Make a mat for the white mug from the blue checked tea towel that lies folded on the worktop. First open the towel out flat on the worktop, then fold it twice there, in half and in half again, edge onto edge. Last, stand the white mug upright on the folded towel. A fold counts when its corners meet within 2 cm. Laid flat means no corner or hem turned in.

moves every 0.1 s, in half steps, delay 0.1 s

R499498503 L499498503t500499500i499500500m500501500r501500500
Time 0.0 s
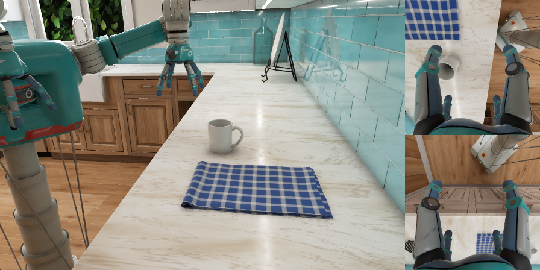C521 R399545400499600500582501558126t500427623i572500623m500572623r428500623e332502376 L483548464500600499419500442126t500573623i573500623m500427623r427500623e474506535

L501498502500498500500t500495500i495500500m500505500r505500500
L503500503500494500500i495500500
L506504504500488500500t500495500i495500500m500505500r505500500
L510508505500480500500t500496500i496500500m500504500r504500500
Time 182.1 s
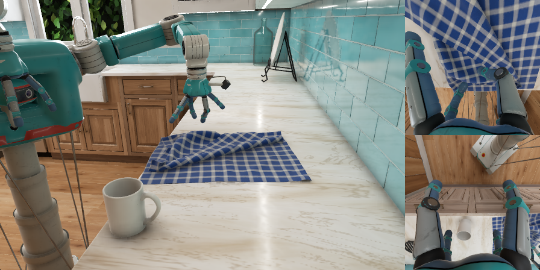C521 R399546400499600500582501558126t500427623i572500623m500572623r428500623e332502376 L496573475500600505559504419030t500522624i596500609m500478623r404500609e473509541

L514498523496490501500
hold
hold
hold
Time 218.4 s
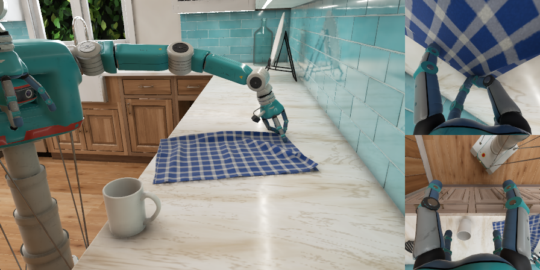C521 R399545400499600500582501558126t500427623i572500623m500572623r428500623e332502376 L569599505541591496409541503000t500501621i576500622m500494623r424500622e479533525

L500498574501488502500
L496500573501488502500
L494498574499488504500
L491498573499488504500
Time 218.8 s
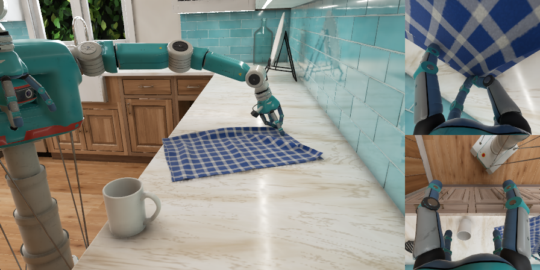C521 R399546400499600500582501558126t500427623i572500623m500572623r428500623e332502376 L569599521540592500409540495000t500500621i575500622m500494623r424500622e478532532

L489500572499486504500
L484498571500486506500
L480498572499486509500
L478498571499486509500
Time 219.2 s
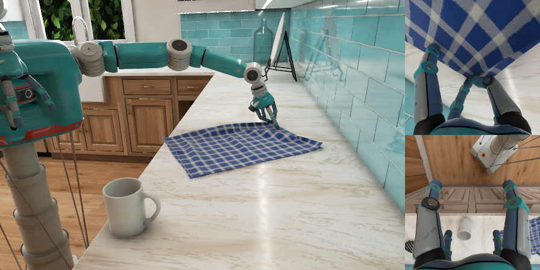C521 R399546400499600500582501558126t500427623i572500623m500572623r428500623e332502376 L566599537536593504408536485000t500501621i575500622m500494623r424500622e477532539

L475500568499486509500
L472500567497486510500
L470498567497486510500
L470500565497486510500
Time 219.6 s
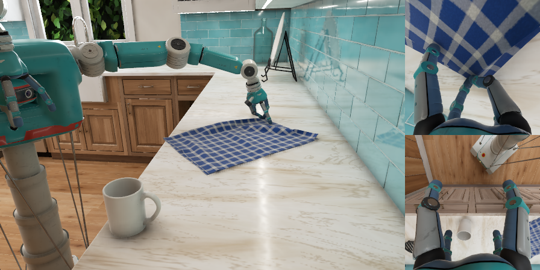C521 R399546400499600500582501558126t500427623i572500623m500572623r428500623e332502376 L560599552529596506408530475000t500501621i575500622m500494623r424500622e475531545

L471500557498488507500
L476500546500490506500
L486500526499494504500
hold
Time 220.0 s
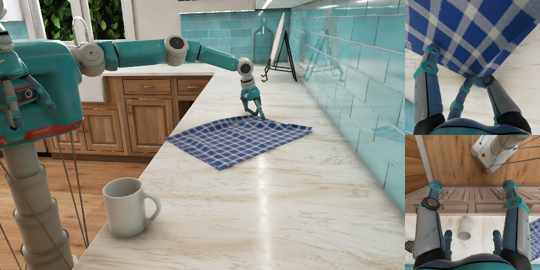C521 R399545400499600500582501558126t500427623i572500623m500572623r428500623e332502376 L554599563524597507409525467000t500501621i575500622m500494623r424500622e472529551

L498500501
hold
L497500503500498500500
L486500520497492503500
L472500541494486508500
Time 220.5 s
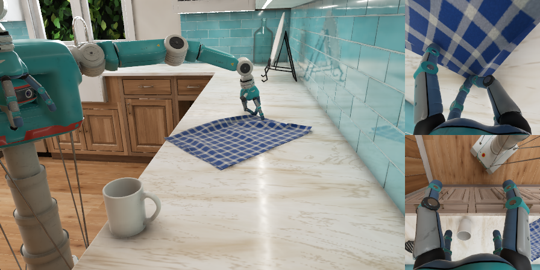C521 R399546400499600500582501558126t500427623i572500623m500572623r428500623e332502376 L554599564523597507409524466000t500501621i575500622m500494623r424500622e472528551

L460500556495482510500
L456500562496480512500
L451500561494480513500
L448500558494480513500
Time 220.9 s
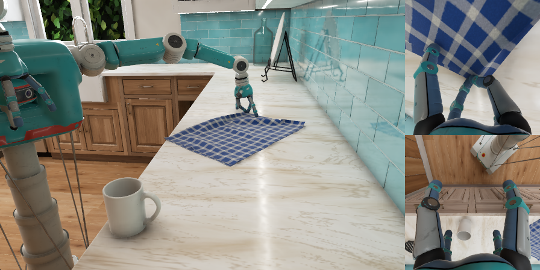C521 R399545400499600500582501558126t500427623i572500623m500572623r428500623e332502376 L546599574516599506413517454000t500501621i575500622m500494623r424500622e470527556

L445502557494480513500
L443502555493480511500
L440502552495480510500
L439502550497482510500
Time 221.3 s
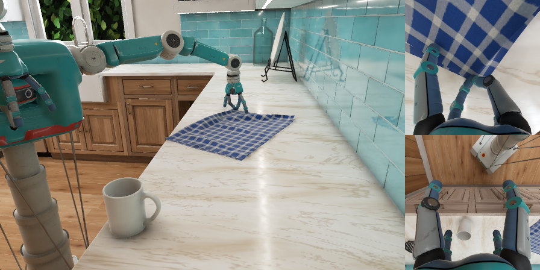C521 R399546400499600500582501558126t500427623i572500623m500572623r428500623e332502376 L534599587507600502420507440000t500501621i575500622m500494623r424500622e466523561

L436502549496482508500
L435502545496482506500
L432502542498482505500
L431502540499484503500
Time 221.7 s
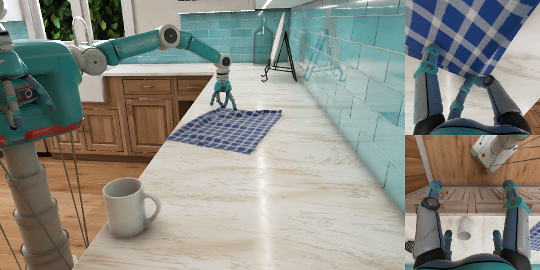C521 R399546400499600500582501558126t500427623i572500623m500572623r428500623e332502376 L521599597501600500429501430000t500501621i575500622m500494623r424500622e463516565

L430502537500484500500
L429502533500484500500
L439502527501486502500
L454500520501490502500e487482506
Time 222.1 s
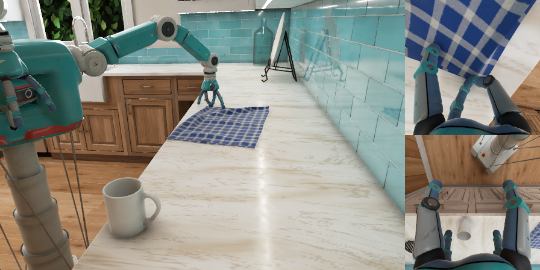C521 R399546400499600500582501558126t500427623i572500623m500572623r428500623e332502376 L506599605501600500438501422000t500501621i575500622m500494623r424500622e460507564

L459500516500492500500e484484514
L452502514498490501500e477480514
L447500518500490500500e477480514
L456500515500492500500e483486512
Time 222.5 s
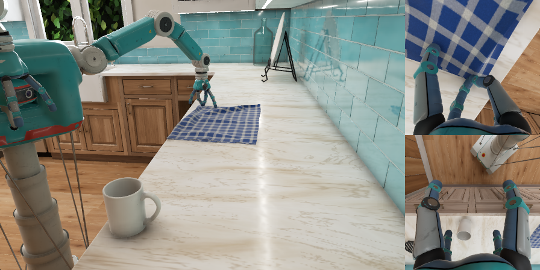C521 R399546400499600500582501558126t500427623i572500623m500572623r428500623e332502376 L496599608500600500444500417000t500501621i575500622m500494623r424500622e456503566

L477502508
L494500502501498502500
hold
hold
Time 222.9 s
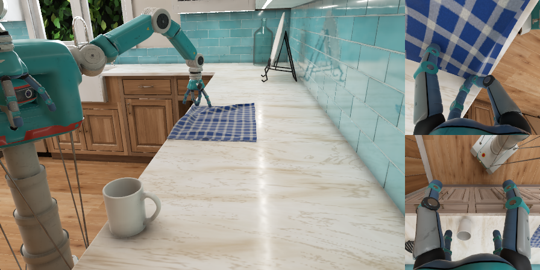C521 R399546400499600500582501558126t500427623i572500623m500572623r428500623e332502376 L491599610500600500448500415000t500501621i575500622m500494623r424500622e454500567

hold
L501474497500496500500
L503444490500492500500
L508428468500490500500
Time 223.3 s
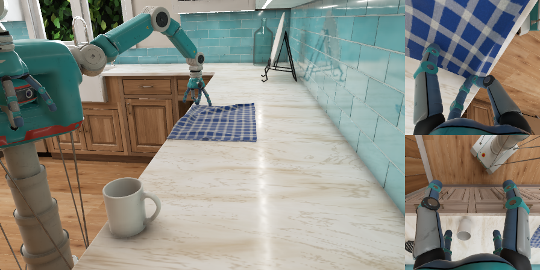C521 R399546400499600500582501558126t500427623i572500623m500572623r428500623e332502376 L491596610500600500450500414000t500501621i575500622m500494623r424500622e453499567

L511430439500488500500
L514454417500488500500
L515482402500488500500t500481485m500532473
L514496394498490501500t500487490i495500502m500525481r504500502
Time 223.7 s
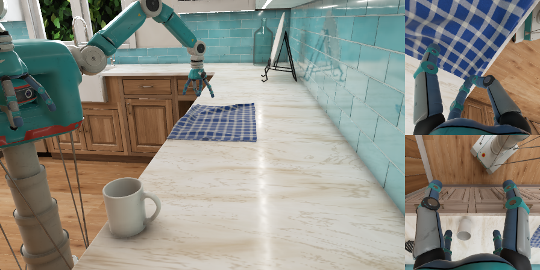C521 R399545400499600500582501558126t500427623i572500623m500572623r428500623e332502376 L493584595500600500457500410000t500501621i575500622m500494623r424500622e447486563

L514498394498490501500t500494495i494500502m500515490r506500502
L514498394500490500500t500501499i494500502m500505497r506500502
L514498394500490500500t500501499i503500499m500503498r498500499
L514498394499490498500i509500496r491500496
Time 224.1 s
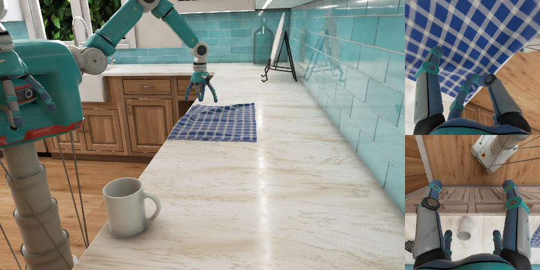C521 R399545400499600500582501558126t500427623i572500623m500572623r428500623e332502376 L497584571500600501464501407000t500504622i570500624m500494623r430500624e447481556

L514498394497490499500i512500495r488500495e513488458
L512496394498490501500i510500495r490500495
L514498394500488500500i507500496r493500496
L514498394500490500500i505500497
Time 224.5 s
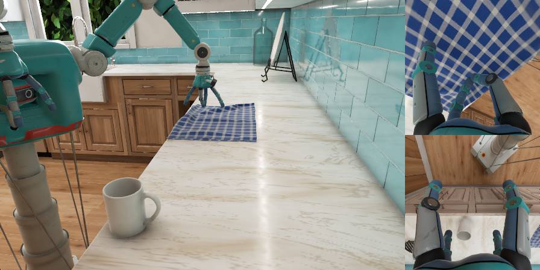C521 R399546400499600500582501558126t500427623i572500623m500572623r428500623e332502376 L500584547500600500472500404000t500505622i582500619m500494623r418500619e450478547

L512498394498490501500r497500498e517510482
L514498394498490501500e519518500
L515500396497490499500e524526502
L514506404499490498500r499500499e529532492
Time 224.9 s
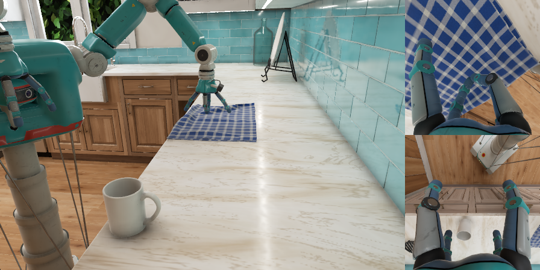C521 R399545400499600500582501558126t500427623i572500623m500572623r428500623e332502376 L503584523500600500479500402000t500505622i586500617m500494623r415500617e454480542

L512518411500492500500e533538485
L510532429e537544483
L508544449497498499500
L505544465
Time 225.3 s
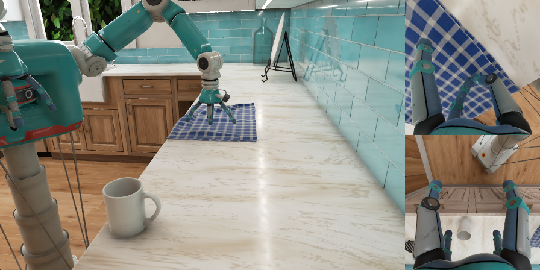C521 R399545400499600500582501558126t500427623i572500623m500572623r428500623e332502376 L505590505499600501483501401000t500505622i586500617m500494623r414500616e461488538

L502536476
L500528487
L499524498
L499512503
